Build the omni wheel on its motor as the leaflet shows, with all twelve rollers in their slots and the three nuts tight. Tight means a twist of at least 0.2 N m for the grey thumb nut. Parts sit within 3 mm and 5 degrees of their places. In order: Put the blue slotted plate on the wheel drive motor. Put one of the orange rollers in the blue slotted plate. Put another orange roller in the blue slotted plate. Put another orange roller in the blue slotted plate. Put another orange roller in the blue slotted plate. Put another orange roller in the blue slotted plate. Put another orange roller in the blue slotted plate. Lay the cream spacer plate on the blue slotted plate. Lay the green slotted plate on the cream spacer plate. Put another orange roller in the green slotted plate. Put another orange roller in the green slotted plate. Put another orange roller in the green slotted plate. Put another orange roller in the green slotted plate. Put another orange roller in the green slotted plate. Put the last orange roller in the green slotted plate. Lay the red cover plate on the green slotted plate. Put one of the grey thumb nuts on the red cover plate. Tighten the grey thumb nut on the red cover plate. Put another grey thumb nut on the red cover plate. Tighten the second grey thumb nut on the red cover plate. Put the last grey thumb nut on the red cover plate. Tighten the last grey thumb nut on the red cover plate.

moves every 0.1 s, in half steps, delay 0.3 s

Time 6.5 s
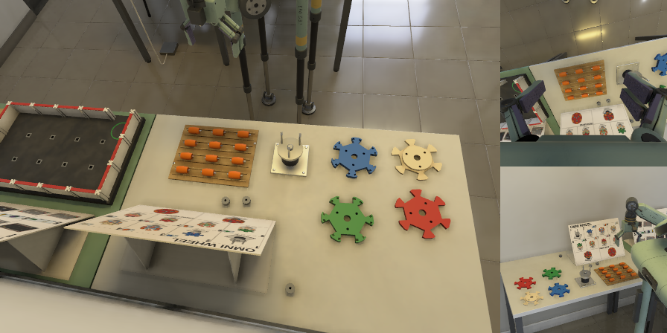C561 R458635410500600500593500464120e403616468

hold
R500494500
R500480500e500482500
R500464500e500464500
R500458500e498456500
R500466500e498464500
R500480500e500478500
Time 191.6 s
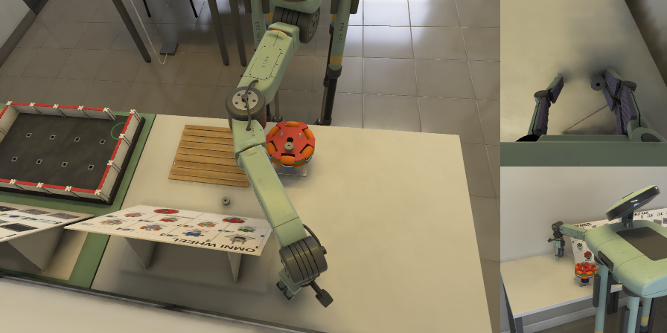C561 R503706278500600500422500437067e477645364

R502500500500500500489
hold
hold
hold
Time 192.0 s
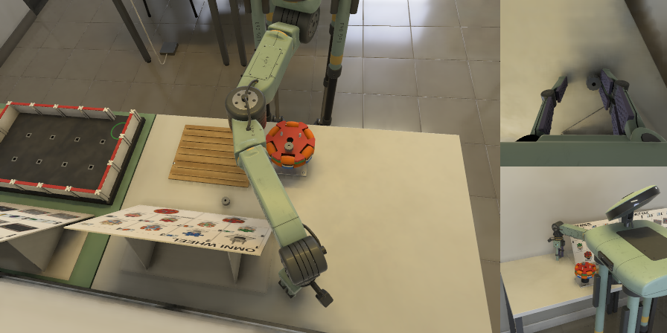C561 R503706278500600500422500437056e477645364

R500500500500500500460
R500500500500500500460
R500500500500500500460
R500500500500500500465
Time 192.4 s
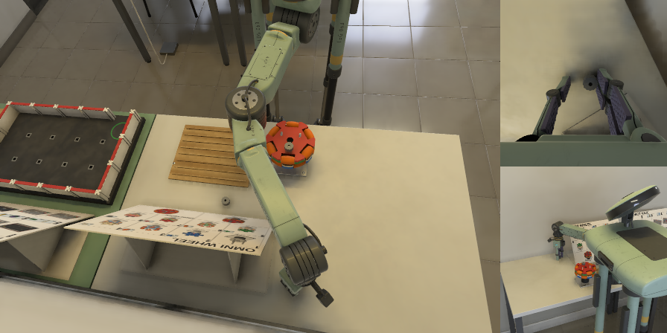C561 R504706278500600500422500437045e477645364

hold
hold
hold
hold
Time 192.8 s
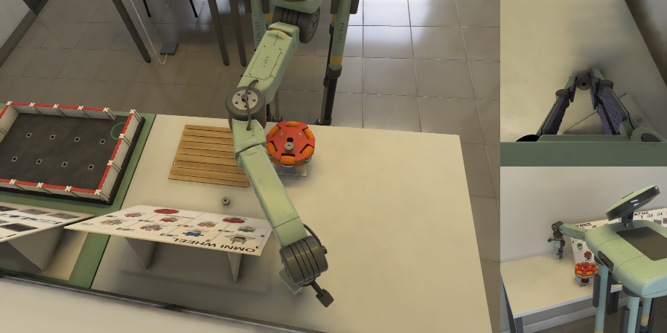C561 R504706278500600500422500437023e477645364

R500496500
R500484502
R499472512500494500500
R501462535500484500500
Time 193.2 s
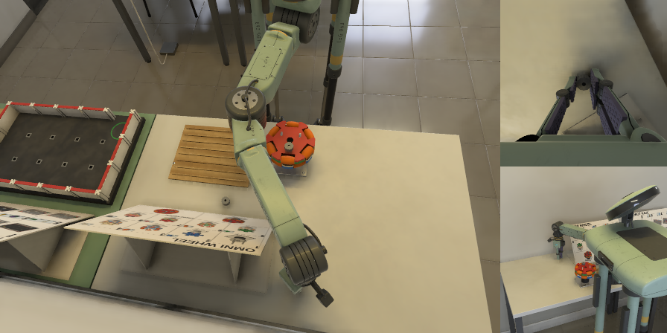C561 R504706278500600500422500437023e477645364

R503456564500466500500
R507450593500446498500
R507446610502430498500
R510446619502416498500
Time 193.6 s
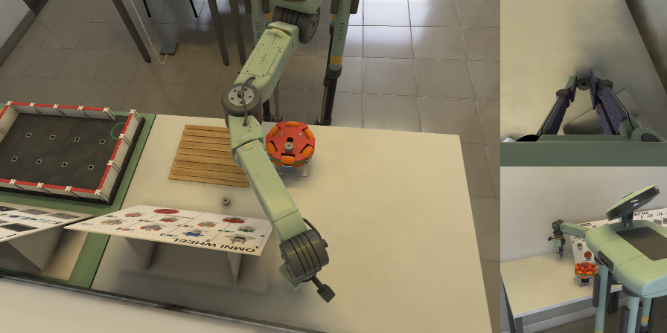C561 R504701281499600500425500434023e473642366

R511448621504410501500
R511452623504410501500e441486557
R511452623504408499500e445492558
R509452622504406499500
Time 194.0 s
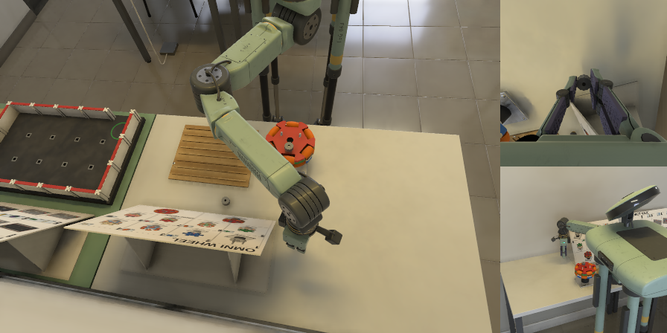C561 R505690302500600498464499407023e456636378

R508452616504408501500e459464561
R510454617504410501500e465462558
R509452621502408500500e468460563
R507456620502408498500e470466565
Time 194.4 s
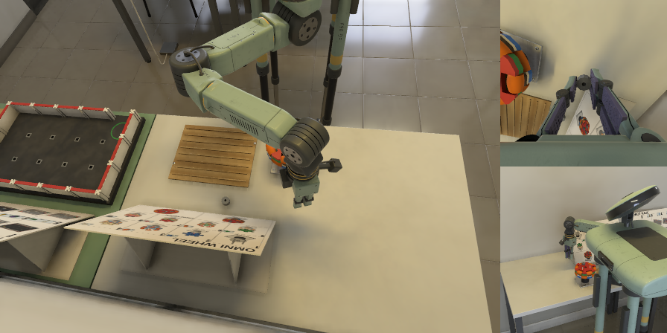C561 R507680327500600499528499404023e444633390

R507464612504414499500
R509474600504424501500e481490543
R509490575504444501500e488482536
R507506553502464500500e490488529
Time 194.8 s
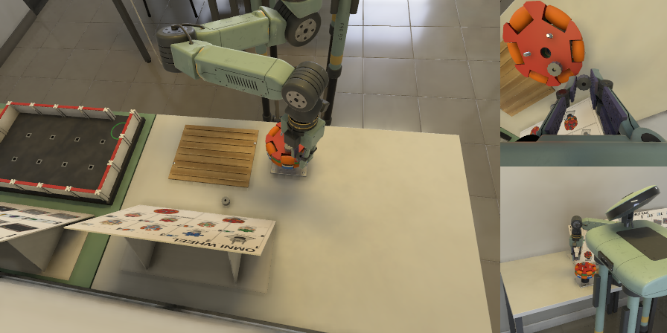C561 R509671351500600498579499439023e437625404

R504518531502482498500e490504516
R501522513
R499518504
hold
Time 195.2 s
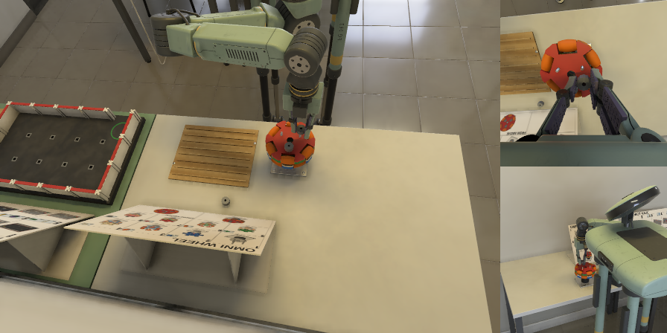C561 R510668368499600499597501477023e433623412

hold
R500500500
hold
R500502500
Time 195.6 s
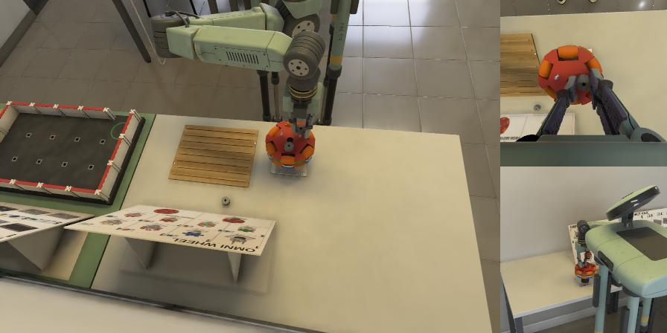C561 R511672370500600500598500480023e432625413

R500504502
R499506504
R498506502
R498506502
R500510502
R500512502
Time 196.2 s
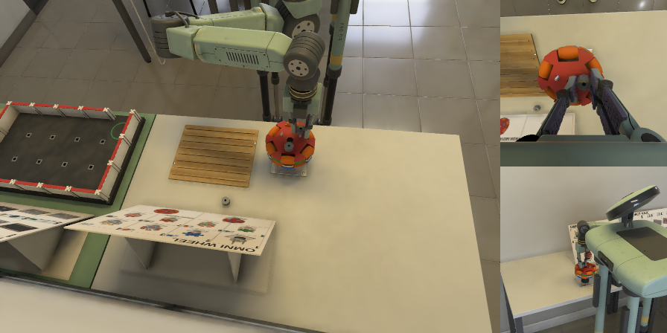C561 R510672370500600500598500480023e432625413

R500510500
R500500500
hold
hold
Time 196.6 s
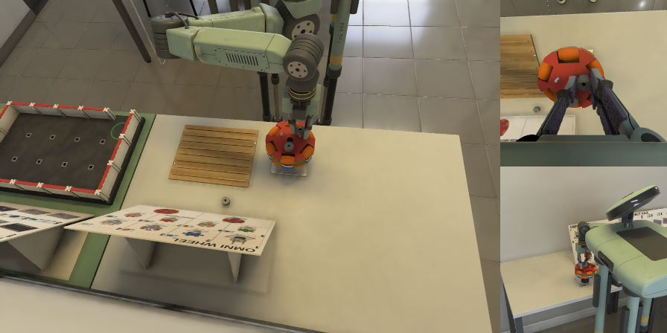C561 R510674370500600500598500479023e432626413

hold
hold
hold
hold
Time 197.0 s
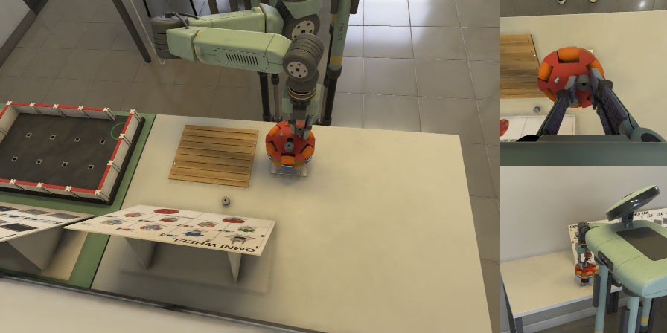C561 R510674370500600500598500479023e432626413

R500500498
hold
R500502498
R500504500
R500508500
R500512502
R500512502
R500508502
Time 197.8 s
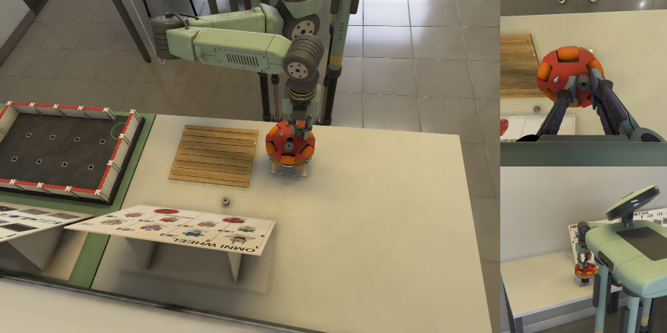C561 R510674370500600500598500479023e432626413

hold
hold
hold
R501500504500544500500
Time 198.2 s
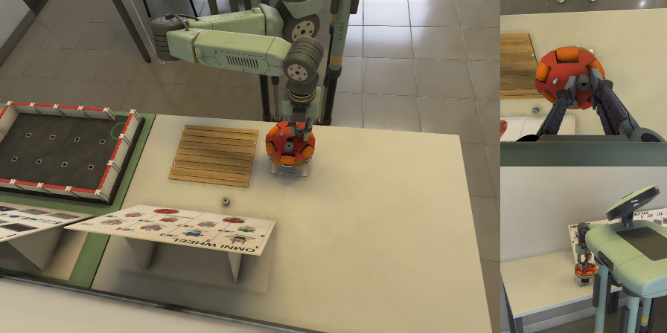C561 R510676370500600500598500479023e431627413

R501500504500592500500
R502500502500614500500
R502500502500618500500e509460514
R502500502500618500500e506474509
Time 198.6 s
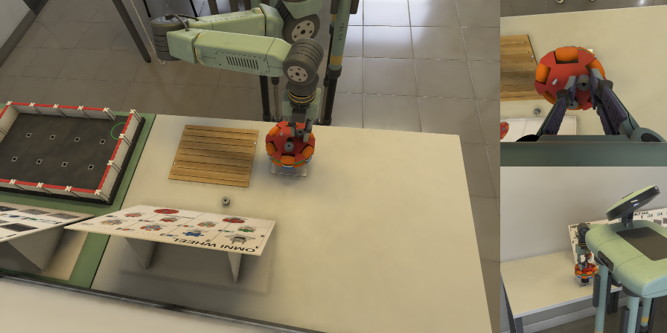C561 R510676370500600500595500469023e432625414

R502500500500618500500e502496498
R502500500500618498500e502498500
R500500498500620498500e500502498
R500500498500620500500e498504498
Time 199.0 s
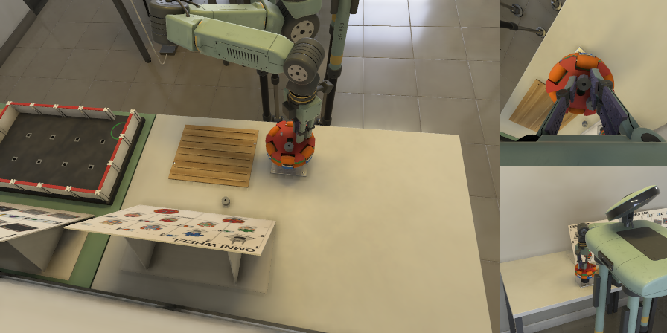C561 R510676370500600500543500410023e433617417

R500500498500616500500e500500498
R500500498500616500500e498504498
R500500498500618500500e501492504
R498500498500620500500e500498502
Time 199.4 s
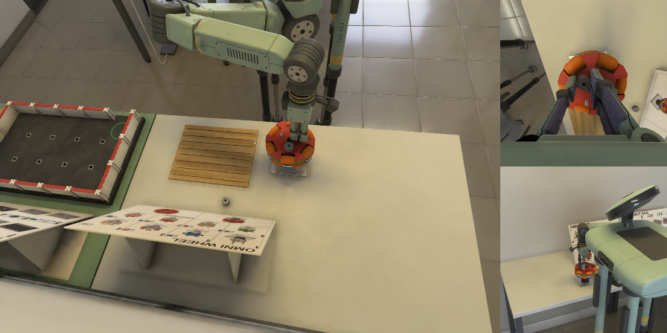C561 R510676370500600500461500408023e433617416

R498498498500618500500e501494504
R498500498500616500500e500500500
R498500498500618500500e498502502
R498500500500618500500e499498504
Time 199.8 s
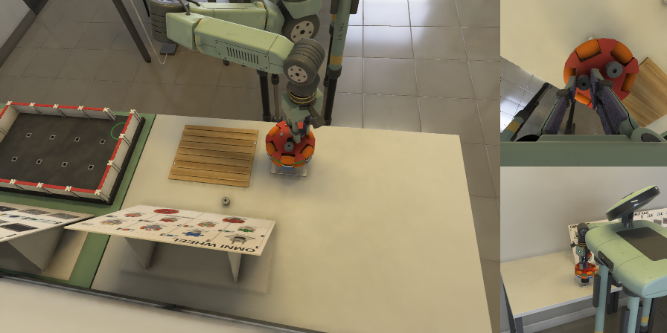C561 R510676370500600500406500466023e433617417

R496500499500618500500e498504502
R496500501500616500500e497502503
R496500501500618500500e497504503
R496502501500618500500e503482513
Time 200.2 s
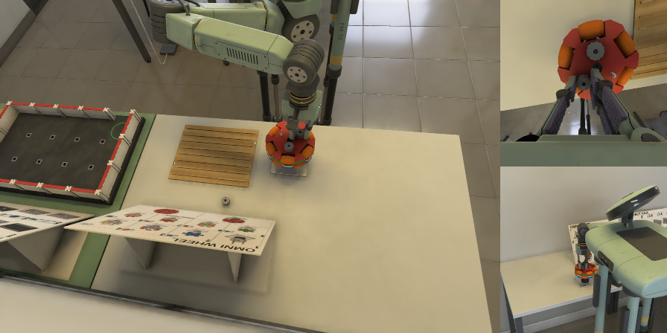C561 R510676370500600500412500547023e433617417

R496502501500612502500
R496502501500570502500
R496502501500530502500
hold
